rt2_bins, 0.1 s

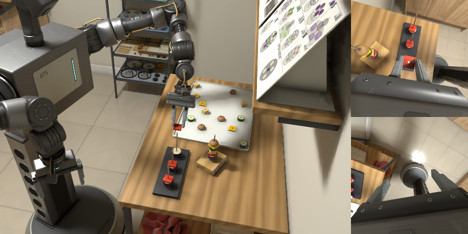R 402 -309 224, 0 0 -100, -57 -82 0, 110. L 545 177 177, 16 -53 -84, -96 -28 0, 31. Base. Camera 1005 -741 1053, -35 69 -63, 88 48 3

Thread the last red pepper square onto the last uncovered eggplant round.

0 128 128 128 128 128 128 0 128 126 128 128 128 128 255 128 128 128
